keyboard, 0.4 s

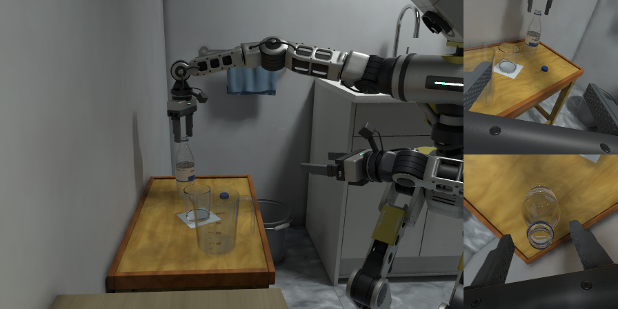R -157 326 1193, 0 100 0, -38 0 -93, 66. L 212 301 863, -70 17 69, 70 0 71, 110. Camera 539, 0 31 95, 100 0 0

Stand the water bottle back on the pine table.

R> r17 z20
